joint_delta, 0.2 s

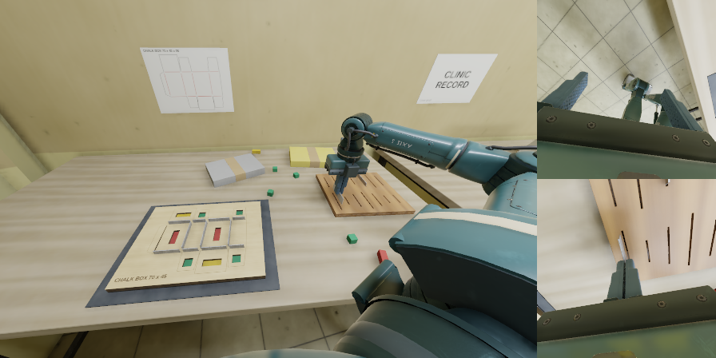R joints 93 92 -89 104 -89 93 43, 354 -500 63, 0 0 -100, -52 -85 0, 1. L joints 73 79 -55 118 -84 108 -124, 360 369 127, 0 0 -100, 30 -95 0, 110. Torso joints 327. Base. Head -34 35. Camera 102 -50 423, 68 -46 -57, -56 -83 0

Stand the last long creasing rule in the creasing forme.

R507471520524510526553499 L500500500500500500500500 B500500500
